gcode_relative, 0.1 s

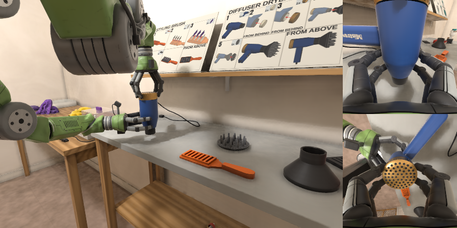R 523 142 203, -1 0 -100, 96 -27 -1, 60, tips 19 -38 146, 18 38 146, -18 38 146, -18 -38 146. L 520 144 92, 70 -71 0, -71 -70 0, 68, tips 19 43 146, 18 -42 146, -18 -34 146, -18 35 146. Base. Camera -17 -416 293, 76 61 -22, 62 -78 -4

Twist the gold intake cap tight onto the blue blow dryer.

T1 G91 G1 X0.4 Y-0.5 Z0.8 A-0.1 B0.2 C-2.7 S45.2
T2 G91 G1 X0.0 Y0.0 Z0.0 A0.0 B0.0 C0.0 S53.8
